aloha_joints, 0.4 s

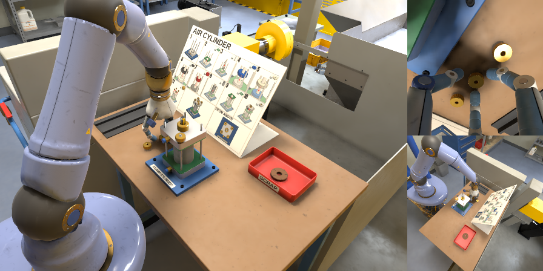R joints -19 31 8 106 -6 44 -62, 469 196 22, 0 0 -100, -4 100 0, 42, tips 0 -29 147, 25 15 147, -25 14 147. Torso joints 503. Base. Camera 1 -407 646, 57 52 -64, 69 -72 3
[-0.328, 0.544, 0.148, 1.844, -0.106, 0.763, -1.080, 0.29, 0.000, -0.029, 0.147, 0.025, 0.015, 0.147, -0.025, 0.014, 0.147, 0.503, 0.000, 0.000, 0.000]

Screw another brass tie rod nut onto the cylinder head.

[-0.327, 0.549, 0.147, 1.851, -0.109, 0.749, -1.081, 0.29, 0.000, -0.029, 0.147, 0.025, 0.015, 0.147, -0.025, 0.014, 0.147, 0.503, 0.000, 0.000, 0.000]
